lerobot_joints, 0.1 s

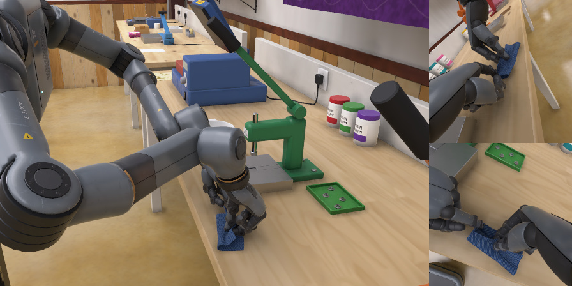R joints 16 60 -39 117 48 -68 60, 489 -214 21, -33 24 -91, 93 -8 -35, 0, tips 16 41 125, 24 55 126, 6 52 126, -14 43 56. L joints 54 36 -85 101 38 -31 29, 491 -100 3, 5 -11 -99, -42 90 -12, 0, tips 35 -77 94, 30 -110 120, 6 -40 65, -13 -37 60. Torso joints 768. Camera 257 -935 524, 24 89 -38, 97 -26 0
{"right_j1.pos": 16.1, "right_j2.pos": 60.2, "right_j3.pos": -39.3, "right_j4.pos": 117.2, "right_j5.pos": 47.6, "right_j6.pos": -67.7, "right_j7.pos": 60.1, "right_grip.pos": 0, "right_thumb_x.pos": 16.3, "right_thumb_y.pos": 41.5, "right_thumb_z.pos": 124.9, "right_index_x.pos": 24.1, "right_index_y.pos": 54.8, "right_index_z.pos": 125.7, "right_middle_x.pos": 5.6, "right_middle_y.pos": 51.9, "right_middle_z.pos": 125.6, "right_ring_x.pos": -13.5, "right_ring_y.pos": 42.6, "right_ring_z.pos": 56.1, "left_j1.pos": 54.0, "left_j2.pos": 35.6, "left_j3.pos": -85.0, "left_j4.pos": 100.6, "left_j5.pos": 37.7, "left_j6.pos": -31.2, "left_j7.pos": 29.0, "left_grip.pos": 0, "left_thumb_x.pos": 35.3, "left_thumb_y.pos": -77.0, "left_thumb_z.pos": 94.3, "left_index_x.pos": 29.5, "left_index_y.pos": -110.2, "left_index_z.pos": 120.5, "left_middle_x.pos": 5.6, "left_middle_y.pos": -40.3, "left_middle_z.pos": 64.6, "left_ring_x.pos": -13.0, "left_ring_y.pos": -37.3, "left_ring_z.pos": 59.7, "t1.pos": 768.1}

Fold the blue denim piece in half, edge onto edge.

{"right_j1.pos": 16.1, "right_j2.pos": 60.3, "right_j3.pos": -39.2, "right_j4.pos": 117.2, "right_j5.pos": 47.8, "right_j6.pos": -67.7, "right_j7.pos": 60.1, "right_grip.pos": 0, "right_thumb_x.pos": 18.1, "right_thumb_y.pos": 57.9, "right_thumb_z.pos": 119.5, "right_index_x.pos": 23.0, "right_index_y.pos": 46.5, "right_index_z.pos": 122.8, "right_middle_x.pos": 5.6, "right_middle_y.pos": 44.2, "right_middle_z.pos": 122.3, "right_ring_x.pos": -13.4, "right_ring_y.pos": 42.6, "right_ring_z.pos": 56.0, "left_j1.pos": 54.3, "left_j2.pos": 35.4, "left_j3.pos": -85.3, "left_j4.pos": 100.3, "left_j5.pos": 38.1, "left_j6.pos": -31.7, "left_j7.pos": 28.8, "left_grip.pos": 0, "left_thumb_x.pos": 35.2, "left_thumb_y.pos": -76.8, "left_thumb_z.pos": 94.9, "left_index_x.pos": 29.5, "left_index_y.pos": -107.1, "left_index_z.pos": 121.4, "left_middle_x.pos": 5.6, "left_middle_y.pos": -40.3, "left_middle_z.pos": 64.5, "left_ring_x.pos": -12.8, "left_ring_y.pos": -37.3, "left_ring_z.pos": 59.6, "t1.pos": 767.8}
